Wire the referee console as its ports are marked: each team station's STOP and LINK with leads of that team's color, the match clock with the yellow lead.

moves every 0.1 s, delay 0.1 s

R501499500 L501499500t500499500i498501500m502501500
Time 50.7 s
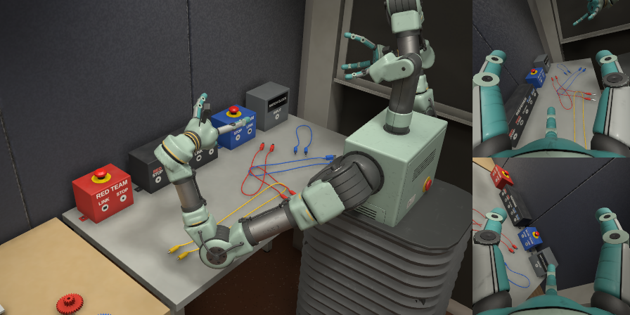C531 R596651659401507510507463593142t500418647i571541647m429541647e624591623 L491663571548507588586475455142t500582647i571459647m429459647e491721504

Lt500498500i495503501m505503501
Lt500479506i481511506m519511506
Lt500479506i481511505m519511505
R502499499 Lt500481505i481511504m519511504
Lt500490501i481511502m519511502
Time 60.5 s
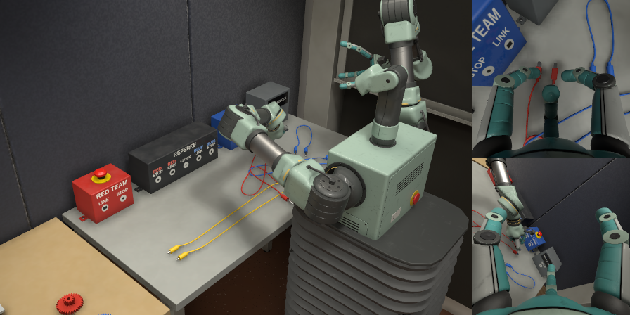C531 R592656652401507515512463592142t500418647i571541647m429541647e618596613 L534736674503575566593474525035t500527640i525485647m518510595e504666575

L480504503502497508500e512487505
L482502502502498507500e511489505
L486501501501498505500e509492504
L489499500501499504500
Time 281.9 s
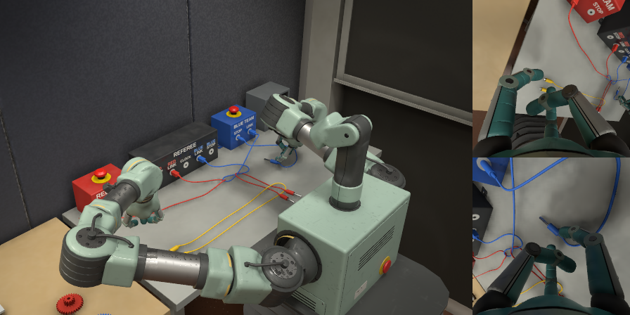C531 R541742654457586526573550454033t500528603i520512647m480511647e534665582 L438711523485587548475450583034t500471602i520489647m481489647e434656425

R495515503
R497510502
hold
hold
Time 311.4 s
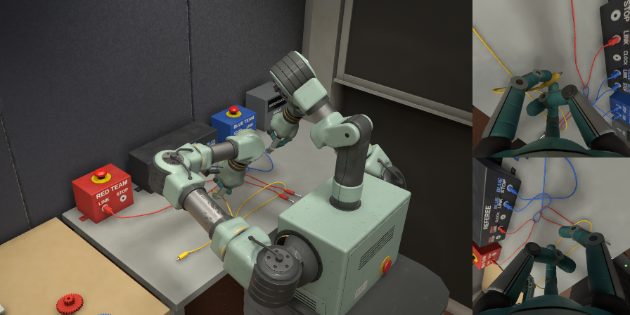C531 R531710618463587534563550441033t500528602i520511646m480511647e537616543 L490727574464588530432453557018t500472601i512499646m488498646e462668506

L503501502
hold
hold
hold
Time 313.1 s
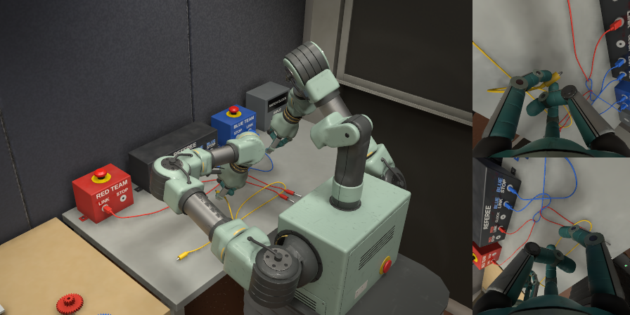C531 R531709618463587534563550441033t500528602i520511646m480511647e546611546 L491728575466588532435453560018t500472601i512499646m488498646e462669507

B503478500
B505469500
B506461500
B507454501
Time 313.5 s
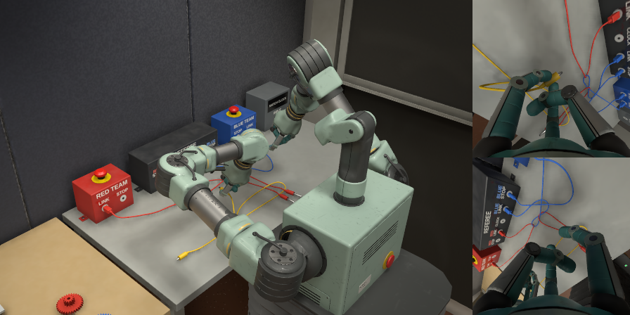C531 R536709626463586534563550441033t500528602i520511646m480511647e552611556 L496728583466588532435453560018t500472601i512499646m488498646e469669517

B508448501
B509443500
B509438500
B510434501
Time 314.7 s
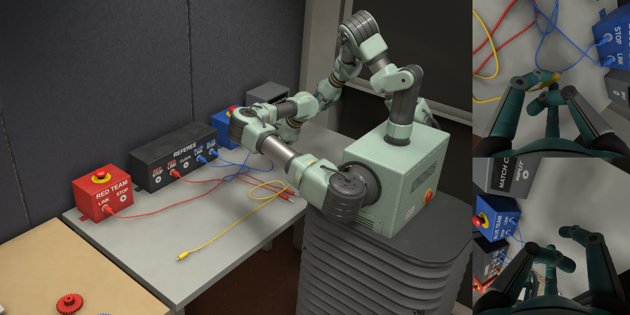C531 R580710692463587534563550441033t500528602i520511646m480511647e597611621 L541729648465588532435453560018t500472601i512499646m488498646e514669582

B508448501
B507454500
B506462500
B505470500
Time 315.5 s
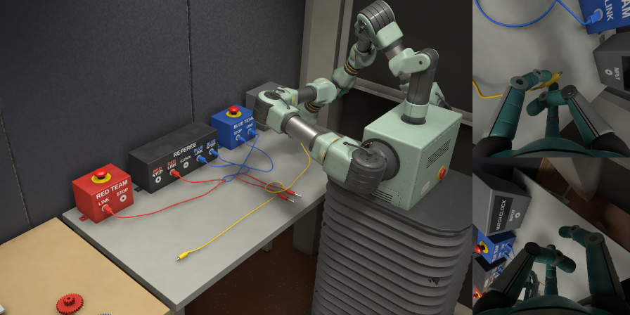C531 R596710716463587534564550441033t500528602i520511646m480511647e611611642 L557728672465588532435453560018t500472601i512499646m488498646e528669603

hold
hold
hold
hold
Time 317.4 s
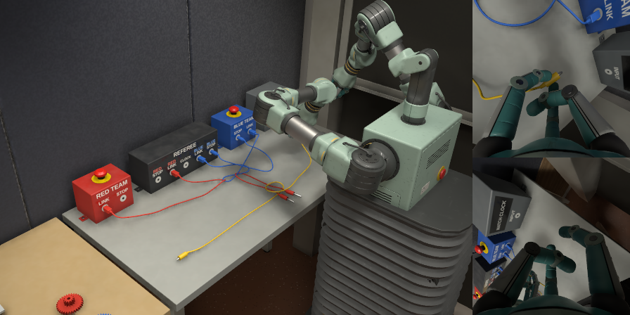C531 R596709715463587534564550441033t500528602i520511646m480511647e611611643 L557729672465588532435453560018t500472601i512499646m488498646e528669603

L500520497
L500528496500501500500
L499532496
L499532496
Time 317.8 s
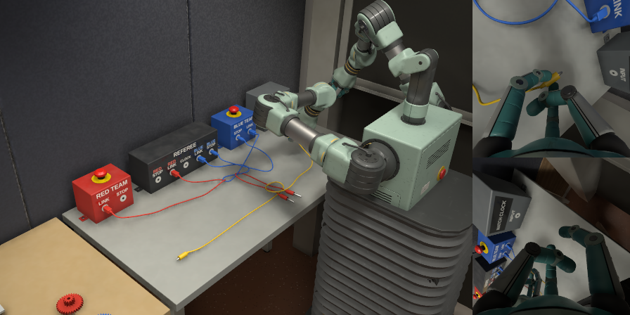C531 R596709715463587534564550441033t500528602i520511646m480511647e611611643 L556735671465588532435453560018t500472601i512499646m488498646e527674603

L499530496500501500500
L500526497
L500519498
L500512498
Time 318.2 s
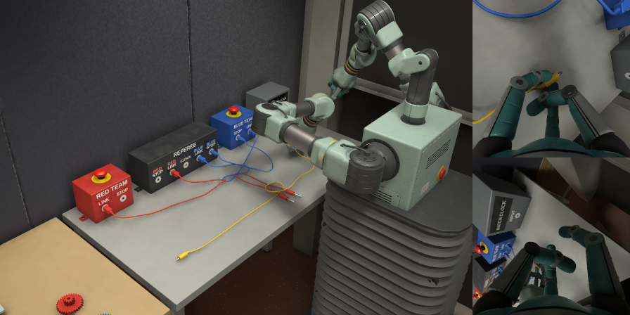C531 R596709715463587534564550441033t500528602i520511646m480511647e611611643 L556744671466588532436453561018t500472601i512499646m488498646e527681603

L500506498
hold
hold
hold
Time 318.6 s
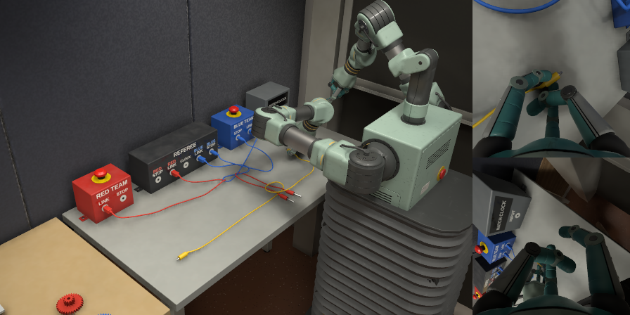C531 R596709715463587534564550441033t500528602i520511646m480511647e611611643 L556747671466588532436453561018t500472601i512499646m488498646e527682603

hold
hold
Li508495499m492495499
hold
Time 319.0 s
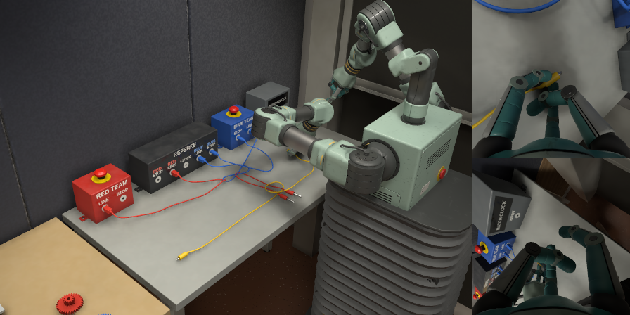C531 R596709715463587534564550441033t500528602i520511646m480511647e611611643 L556747670466588532436453561019t500472601i512499646m488498646e527682603

hold
Lt500499501i509494500m491494500
Li504495501m496495501
Li501495501m499496501
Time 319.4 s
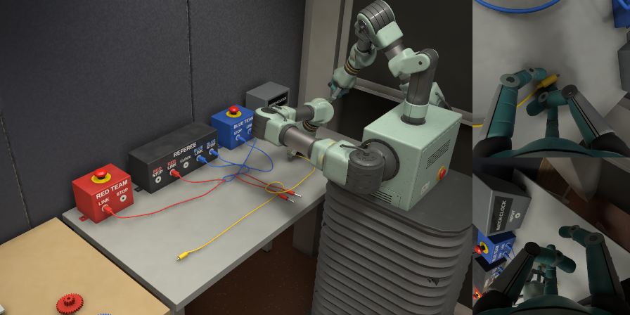C531 R596709715463587534564550441033t500528602i520511646m480511647e611611643 L556747670466588532436453561034t500472602i522492645m478491645e527682603

Lm502498501
Li498498501
hold
hold
L502492497
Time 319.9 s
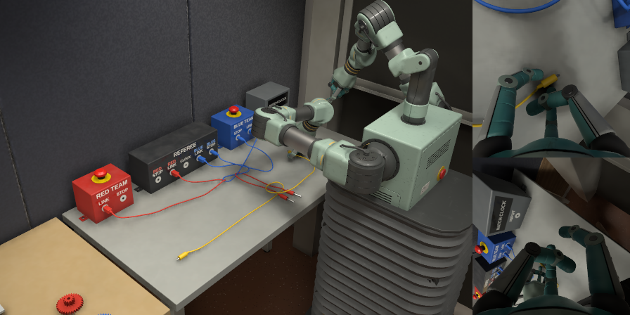C531 R596709715463587534564550441033t500528602i520511646m480511647e611611643 L556747670466588532436453561034t500471602i520488646m480489646e527682603

L504484495
L504472491
L501464486
L489462477500504500500
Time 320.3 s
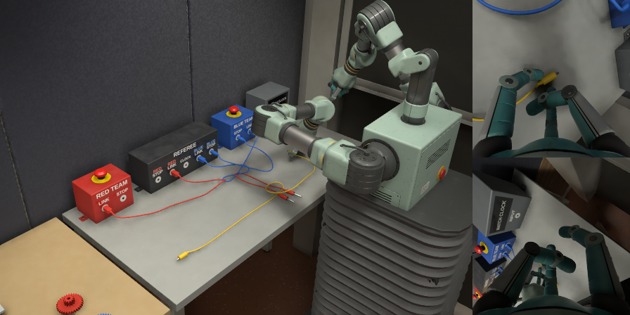C531 R596709715463587534564550441033t500528602i520511646m480511647e611611643 L557742669466588532436453561034t500471602i520488647m480489646e526677603

L476464468501508501500e467482464
L462468459501512501500e455491448
L452471454501514501500e449498435
L447472451501515500500e450502427
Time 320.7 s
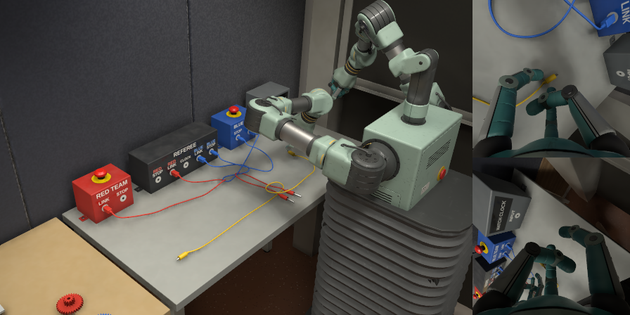C531 R596710715463587534564550441033t500528602i520511646m480511647e611611643 L550732660468588536441452565034t500471602i520488647m480489646e515672590

L445473450500515500500e453507421
L445474449500515501500e458508416
L445474449500515501500
L445474449501516501500
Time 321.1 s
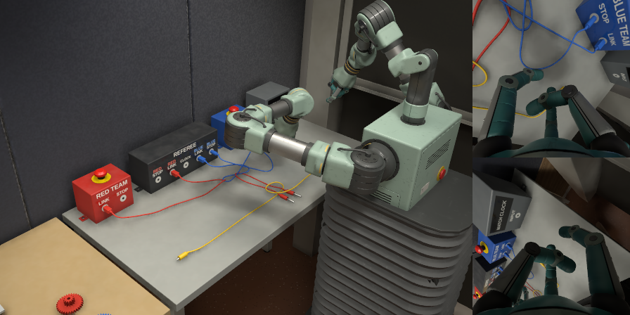C531 R596709715463587534564550441033t500528602i520511646m480511647e611611643 L533724646474588541452452573034t500471602i520488647m480489646e502673565

L445473450501516501500
L444474450501515501500
L446474451501515501500
L453477457501513501500
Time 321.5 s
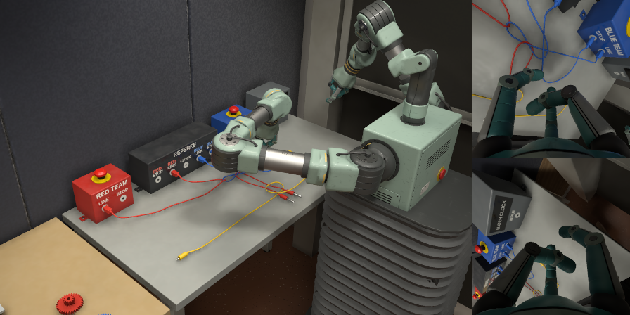C531 R596709715463587534564550441033t500528602i520511646m480511647e611611643 L516716631481587546465450580034t500471602i520488647m480489646e496676539

L463481466500511501500
L477488478
L488493489
hold
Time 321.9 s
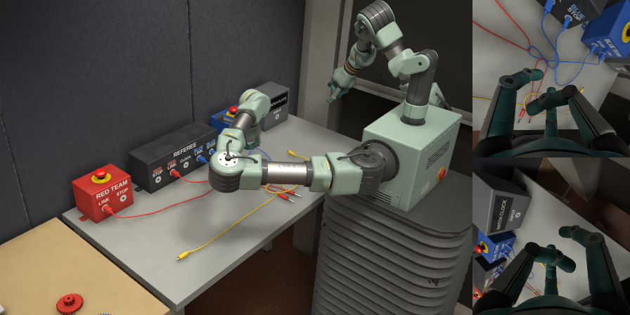C531 R596709715463587534564550441033t500528602i520511646m480511647e611611643 L505711620485586548475450583034t500471602i520488647m480489646e497677526

hold
L501498500500500500500
hold
hold
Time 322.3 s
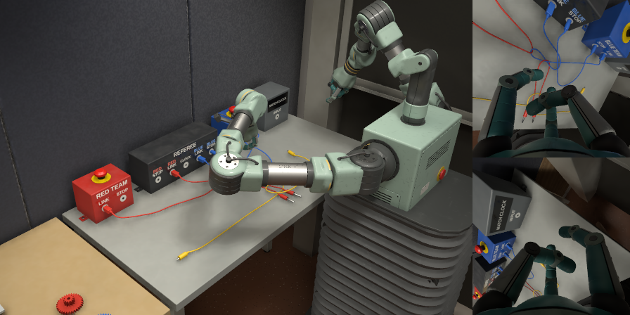C531 R596709715463587534564550441033t500528602i520511646m480511647e611611643 L504711620485587548475450583034t500471602i520488647m480489646e497677526

hold
B500505500
B500515500
B500526499
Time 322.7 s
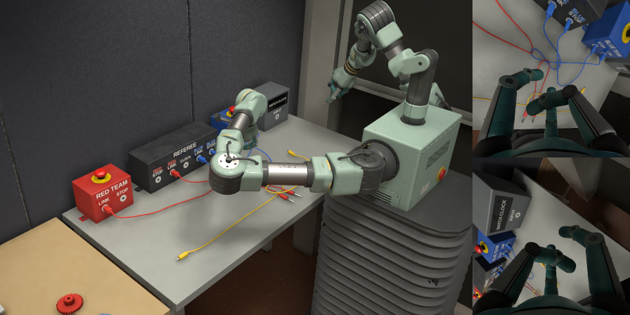C531 R595710714463587534563550441033t500528602i520511646m480511647e609611641 L504710619485587548475450583034t500471602i520488647m480489646e495677524

B500537499
B500546499
B500554499
B500560499
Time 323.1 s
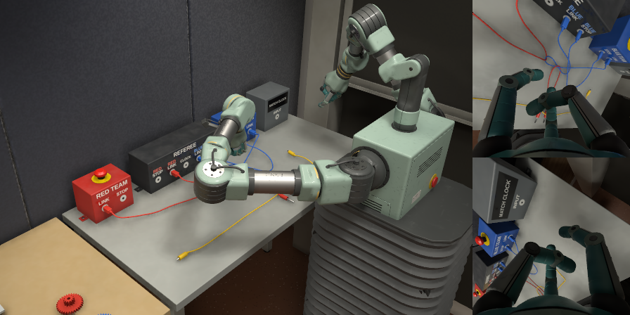C531 R583709700463587534564550441033t500528602i520511646m480511647e598611628 L491711606485587548475450583034t500471602i520488647m480489646e483677511

B501565499
B501567499
B500568499
B500567499
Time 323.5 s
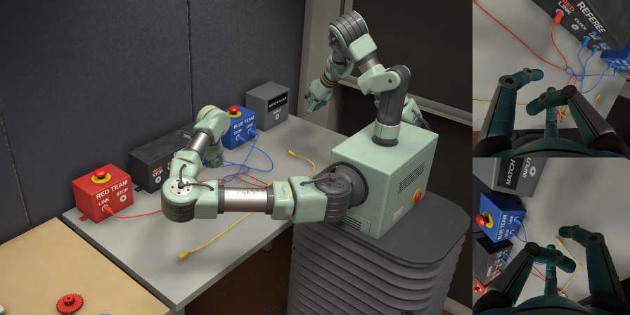C531 R564709681463587534563550441033t500528602i520511646m480511647e579611609 L472711587486587548475450583034t500471602i520488647m480489646e464677492

B500564499
B500559499
B500553499
B501545499
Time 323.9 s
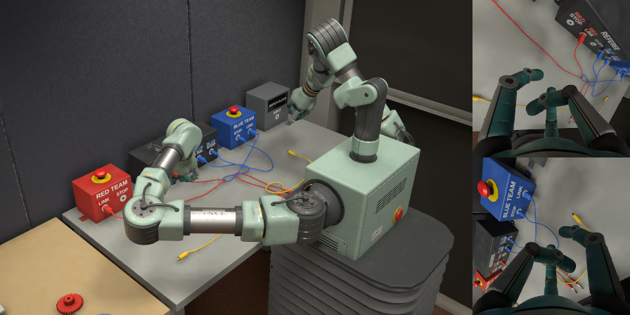C531 R548709663464587534563550441033t500528602i520511646m480511647e563611591 L455711568486586548476450583034t500471602i520488647m480489646e447677475

B501535499
B500524499
B500513500
hold
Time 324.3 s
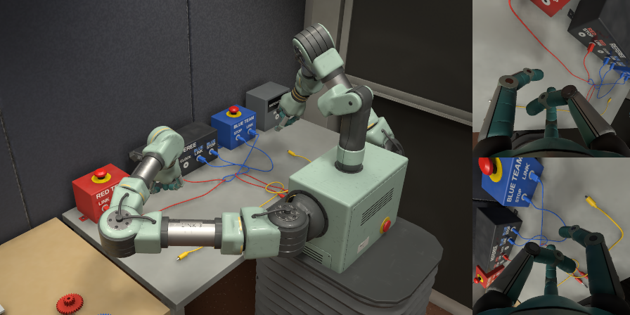C531 R540709655464587534563550441033t500528602i520511646m480511647e556611584 L448711561486586548476450583034t500471602i520488647m480489646e439677468

hold
hold
hold
hold
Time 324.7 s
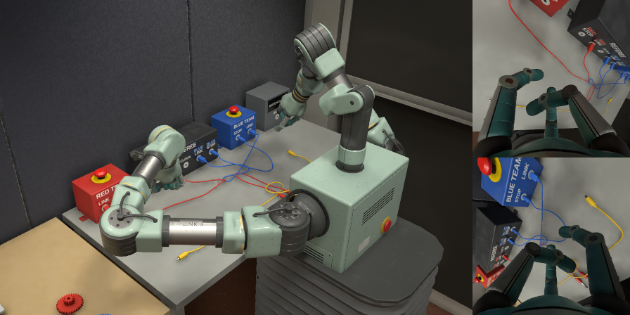C531 R541710656463587534563550441033t500528602i520511646m480511647e555611583 L448711562486587548476450583034t500471602i520488647m480489646e439677467

hold
hold
hold
hold
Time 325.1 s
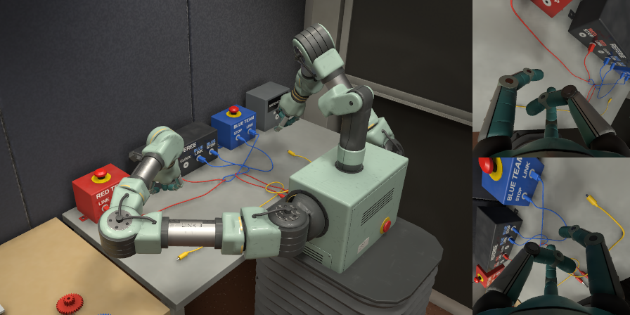C531 R541709655464587534563550441033t500528602i520511646m480511647e555611583 L448711561486587548476450583034t500471602i520488647m480489646e439677467

hold
hold
hold
hold
hold
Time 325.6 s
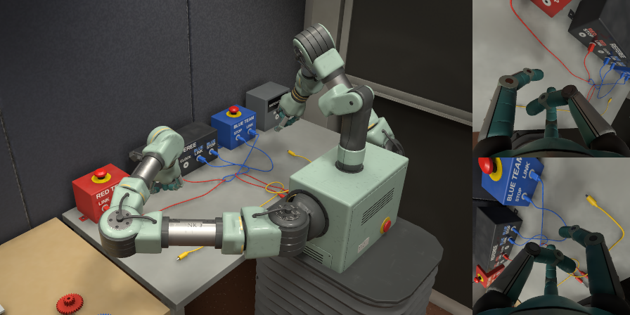C531 R541709655463587534563550441033t500528602i520511646m480511647e555611583 L448711561486587548476450583034t500471602i520488647m480489646e439677467

R508507502501502501500e493508506
R516517505502504501500e488515513
R527532510503507502500e487523527
R536543514504510503500e483534538
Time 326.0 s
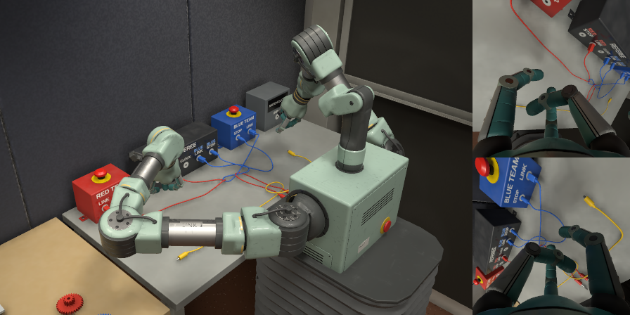C531 R544713656464586537561551440033t500528602i520511646m480511647e553614586 L448711561486587548476450583034t500471602i520488647m480489646e439677467

R543550517504512504500e479546545
R546552517505512504500e474558547
R541546515505511504500e477556542
R533536512505509503500e482550534
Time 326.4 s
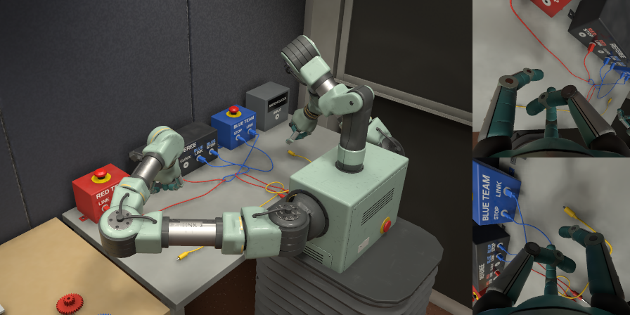C531 R556729662465583544551556435033t500528602i520511646m480511647e547628599 L448711561486587548476450583034t500471602i520488647m480489646e439677467

R522522508e488535521
R513511504e492521511
Re496510504
hold
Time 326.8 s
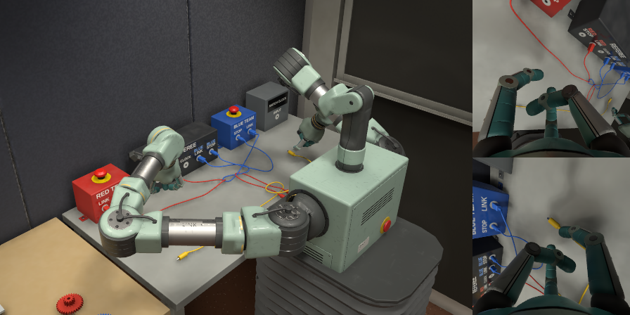C531 R561735664466581548547559434033t500528602i520511646m480511647e544636605 L448711561486587548476450583034t500471602i520488647m480489646e439677467

hold
hold
hold
hold
hold
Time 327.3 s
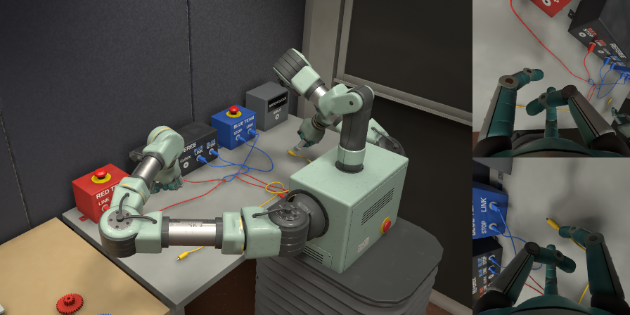C531 R562735664466581548547559434033t500528602i520511646m480511647e544636605 L448711561486587548476450583034t500471602i520488647m480489646e439677467

hold
hold
hold
hold
R498504503e492512501
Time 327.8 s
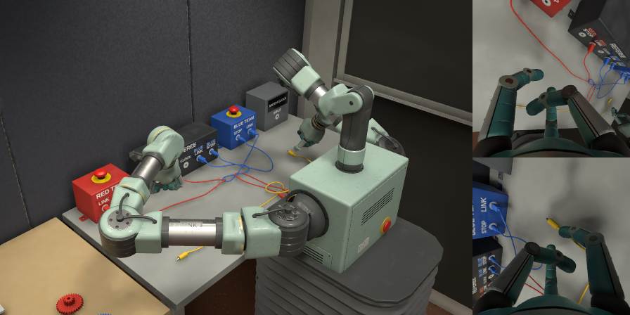C531 R562735664466581548547559434033t500528602i520511646m480511647e544636605 L448711561486587548476450583034t500471602i520488647m480489646e439677467

R495509507e487522502
R492516513500498500500e485530506
R489521516e488532509
R490522516
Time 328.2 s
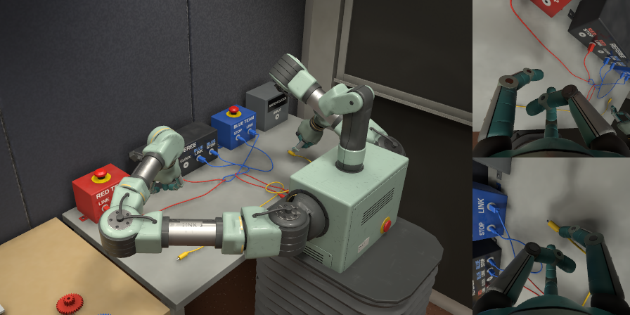C531 R559739667466581548548559435033t500528602i520511646m480511647e541643606 L448711561486587548476450583034t500471602i520488647m480489646e439677467

R492521513500499501500
R495517509
R496514506
R498511504
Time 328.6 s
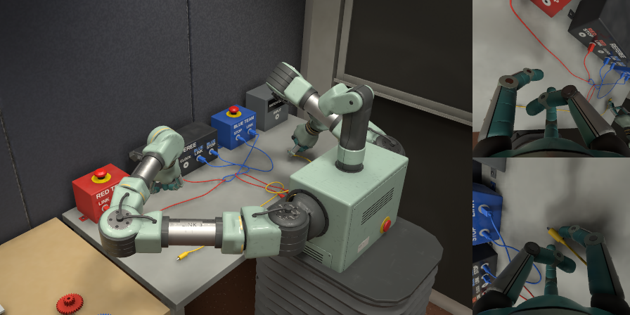C531 R557745671465581547548559435033t500528602i520511646m480511647e539649609 L448711561486587548476450583034t500471602i520488647m480489646e439677467

R498509503e492517500
hold
hold
Ri499501500
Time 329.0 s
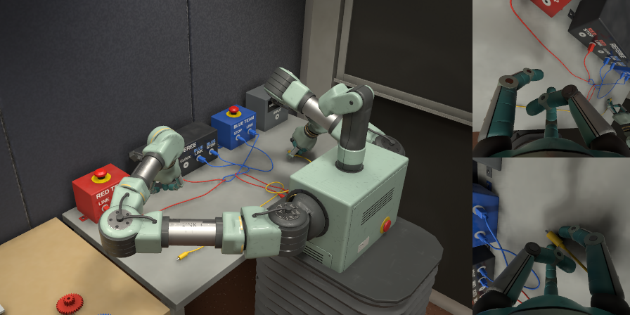C531 R556747671464581547548559435033t500528602i520511646m480511647e538653609 L448711561486587548476450583034t500471602i520488647m480489646e439677467

Rm500501500
Ri498502500m500502500
Ri498503501
Rm500503500
Ri499504501
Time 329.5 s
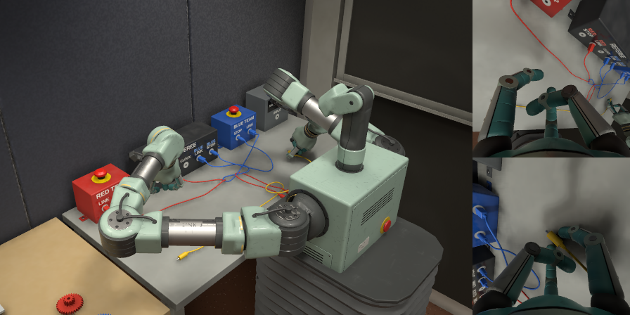C531 R556747671465581547548559435032t500528602i519511647m480512646e538653609 L448711561486587548476450583034t500471602i520488647m480489646e439677467

Ri500504501m500503501
hold
hold
Ri494496500m506495500
Ri493495501m507494501
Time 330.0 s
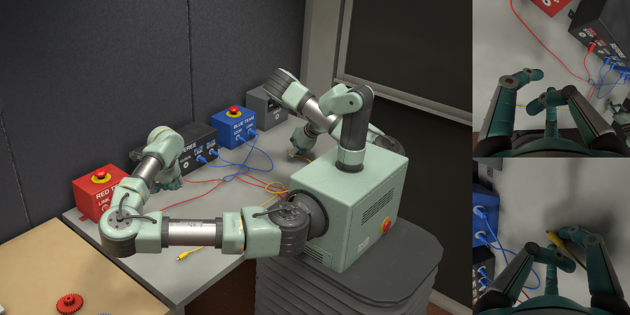C531 R556747671464581547548559435032t500528602i519512647m481512647e538653609 L448711561486587548476450583034t500471602i520488647m480489646e439677467

Rm506495501
Ri495497500
Ri496498500m503498500
Ri496498500m504498500
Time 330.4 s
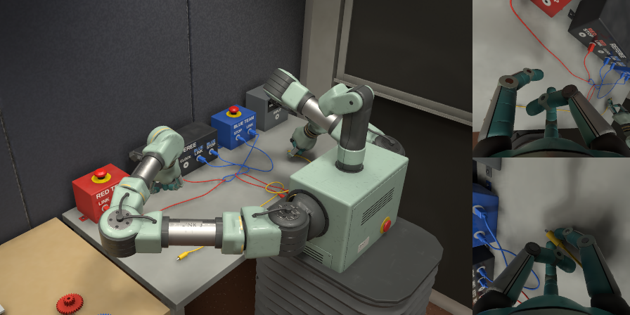C531 R556747671465581547548559435023t500528602i513507648m486507648e538653609 L448711561486587548476450583034t500471602i520488647m480489646e439677467

Ri496498500m505498500
Ri495498500m505498500
hold
hold
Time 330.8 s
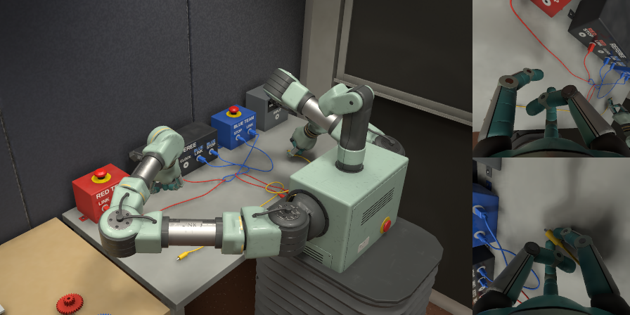C531 R556747671465581547548559435021t500528602i513505650m487505650e538653609 L448711561486587548476450583034t500471602i520488647m480489646e439677467

Ri495500498
hold
hold
hold
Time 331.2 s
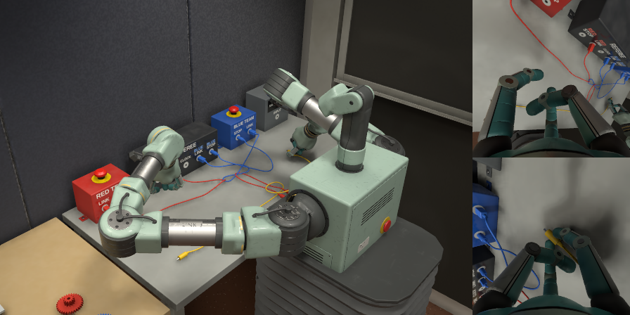C531 R556747671465581547548559435021t500528602i512504650m487505650e538653609 L448711561486587548476450583034t500471602i520488647m480489646e439677467

hold
hold
R502500500
hold
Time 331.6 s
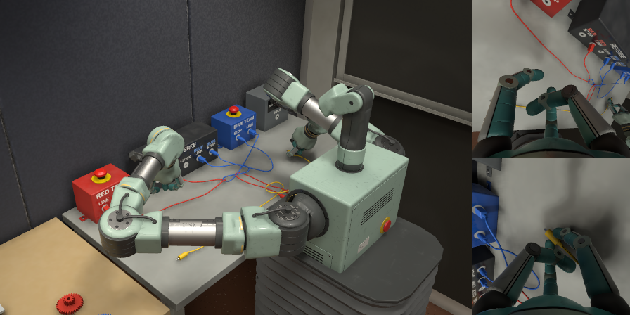C531 R556747671464581547548559435021t500528602i512504650m487505650e538653609 L448711561486587548476450583034t500471602i520488647m480489646e439677467

hold
Ri492498495m508499495
Ri490498494m512498494
hold
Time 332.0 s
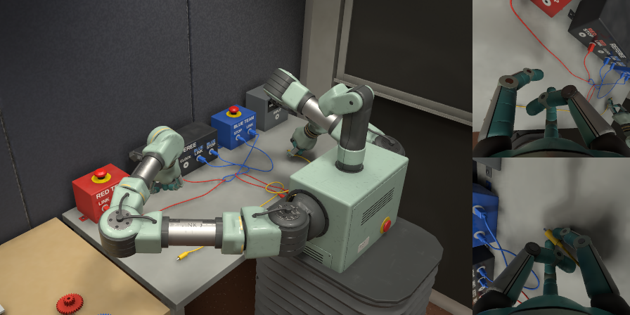C531 R556747671464581547548559435020t500528602i512504648m487504649e538653609 L448711561486587548476450583034t500471602i520488647m480489646e439677467

R501499500i491499496m511499496
hold
hold
Rt500500499
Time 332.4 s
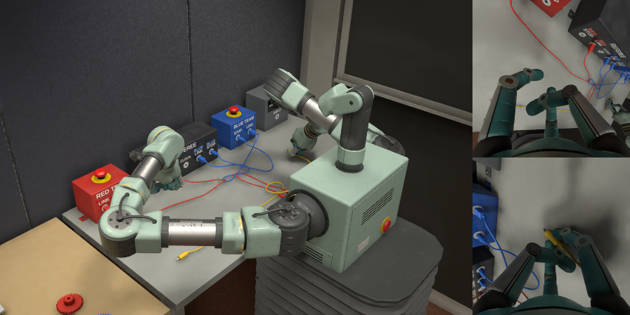C531 R556747671464581547548559435020t500528602i512504648m487504649e538653609 L448711561486587548476450583034t500471602i520488647m480489646e439677467

hold
hold
hold
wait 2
Rt500501501i486496492m514496492
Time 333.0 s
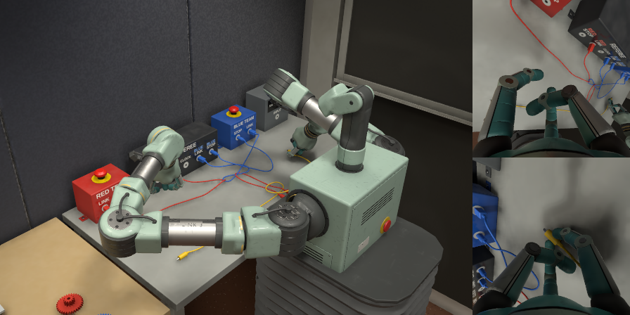C531 R556747671464581547548559435020t500528601i512504648m487504649e538653609 L448711561486587548476450583034t500471602i520488647m480489646e439677467

Rt500500499i485496492
hold
Ri486498493m514498494
hold
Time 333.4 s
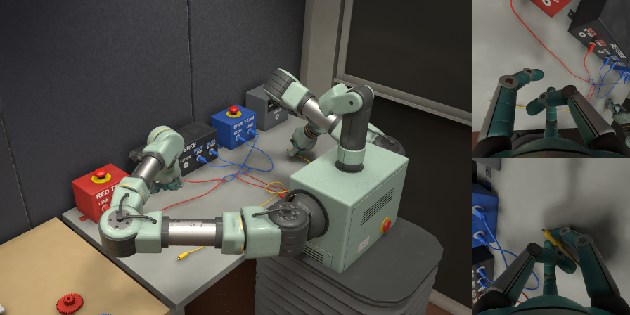C531 R556747671464581547548559435019t500528600i511502647m487502647e538653609 L448711561486587548476450583034t500471602i520488647m480489646e439677467

hold
hold
hold
hold
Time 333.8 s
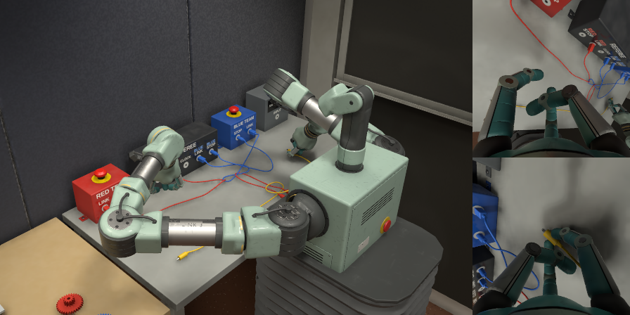C531 R556747671464581547548559435019t500528600i511502647m487503648e538653609 L448711561486587548476450583034t500471602i520488647m480489646e439677467

hold
hold
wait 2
R501493500
R502485500
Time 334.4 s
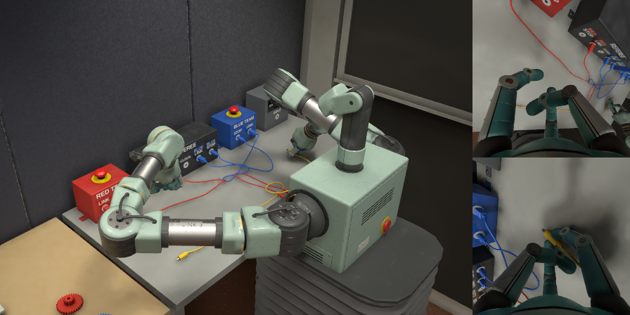C531 R556747671464581547548559435019t500528600i511502647m487503648e538653609 L448711561486587548476450583034t500471602i520488647m480489646e439677467

R504472504500499500500
R508461508500498499500e513469496
R514451518500496499500e526460503
R520445526500493499500
